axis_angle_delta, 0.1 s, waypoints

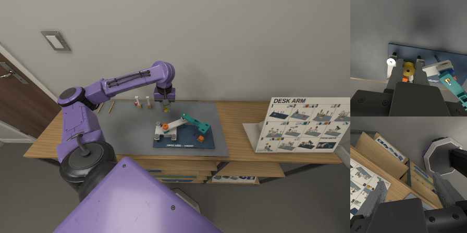R 391 -335 302, 0 0 -100, -99 10 0, 94. L 432 312 160, 0 0 -100, 51 -86 0, 23. Base. Head 34 52. Camera 113 42 619, 52 34 -78, 56 -83 0

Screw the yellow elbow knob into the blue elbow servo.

right position: 0.0 0.0 0.0; rotation: 0.20 0.21 0.96 0.9
left position: 1.7 -5.6 2.6; rotation: 0.00 0.00 1.00 19.3; gripper: 0.1
base: 0.1 0.0 0.0
head: -0.4 -0.1
